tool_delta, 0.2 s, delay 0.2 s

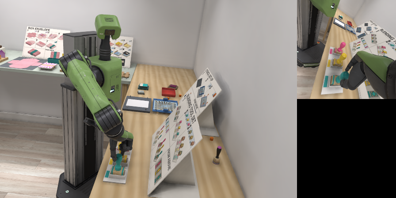R -58 576 799, -1 100 -4, 48 4 88, 19, tips 16 23 124, 15 69 125, 7 44 72, -10 41 64. Base. Camera 675, 4 39 92, 100 -10 0

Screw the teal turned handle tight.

R500500500500500500487t481510500i518491500m500500499r500500500
